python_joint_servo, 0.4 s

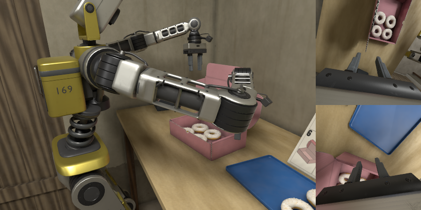R joints 66 50 -68 95 -105 94 -87, 468 -258 106, 0 0 -100, -78 -63 0, 39. L joints 98 17 -80 52 97 -103 -51, 564 120 286, -6 -14 -99, -100 -3 7, 44. Torso joints 424. Base. Camera -119 -773 477, 43 84 -32, 88 -47 -5
right.servo_j([1.148, 0.865, -1.191, 1.665, -1.837, 1.643, -1.512])
right.gripper.move(0.039)
left.servo_j([1.707, 0.303, -1.392, 0.904, 1.693, -1.795, -0.887])
left.gripper.move(0.044)
torso.move(0.424)
base.move(0.000, 0.000, 0.000)

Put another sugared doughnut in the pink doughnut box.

right.servo_j([1.107, 1.055, -1.156, 1.599, -1.795, 1.579, -1.693])
